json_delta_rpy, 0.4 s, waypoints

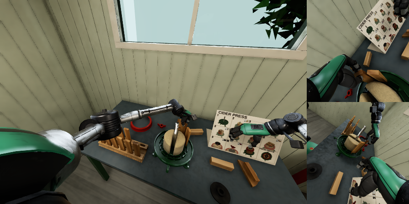R 563 -266 271, 0 0 -100, 13 99 0, 65, tips 15 6 124, 21 87 126, 4 87 126, -13 87 122, -27 89 109. L 606 34 244, 0 -5 -100, -92 40 -2, 8, tips 15 -34 124, 24 -57 126, 7 -58 125, -10 -43 56, -22 -42 51. Base. Camera 82 35 771, 75 32 -58, 39 -92 0

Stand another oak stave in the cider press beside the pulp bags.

{"right": {"position": {"x": -0.6, "y": -0.2, "z": 0.1}, "rotation": {"roll": 0.1, "pitch": -0.1, "yaw": -0.2}, "grip": 0.67, "thumb": {"thumb_x": -0.2, "thumb_y": -0.1, "thumb_z": 0.0}, "middle": {"middle_x": 0.0, "middle_y": 0.2, "middle_z": 0.0}, "ring": {"ring_x": 0.0, "ring_y": 0.8, "ring_z": 0.0}, "little": {"little_x": 0.0, "little_y": -0.4, "little_z": 0.0}}, "left": {"position": {"x": 0.2, "y": -0.6, "z": -10.3}, "rotation": {"roll": 0.3, "pitch": 0.5, "yaw": 0.0}, "grip": 0.00, "thumb": {"thumb_x": 3.5, "thumb_y": -21.0, "thumb_z": -8.0}, "index": {"index_x": -2.5, "index_y": 12.0, "index_z": -4.4}, "middle": {"middle_x": -1.3, "middle_y": 8.3, "middle_z": -4.1}, "ring": {"ring_x": -0.2, "ring_y": -0.3, "ring_z": -0.4}, "little": {"little_x": 0.8, "little_y": 0.9, "little_z": 1.0}}}
